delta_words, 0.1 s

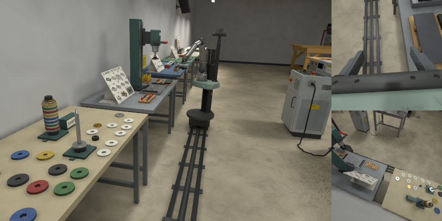R 221 485 2858, -17 65 -74, -98 -1 22, 95. Base. Camera 601, 1 33 94, 100 -3 0

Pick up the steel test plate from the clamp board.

R left 32 down 8 away 20 tipnear 5 tipleft 1 open 1 B500500500
